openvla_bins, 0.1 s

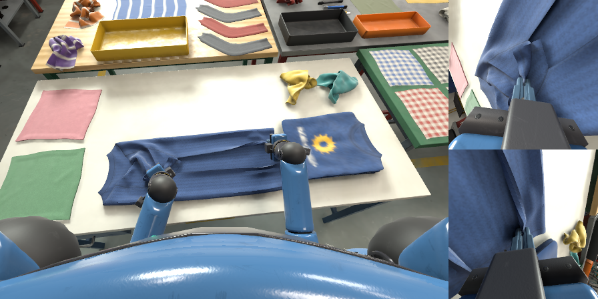R 189 -26 827, -7 -19 98, -8 -98 -19, 4. L -240 88 763, -32 -9 94, 52 82 26, 4. Base. Head 0 62. Camera 1536, 0 -47 -88

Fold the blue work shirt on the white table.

128 127 126 121 128 128 0 127 128 125 123 132 121 1 128 128 128 128 128
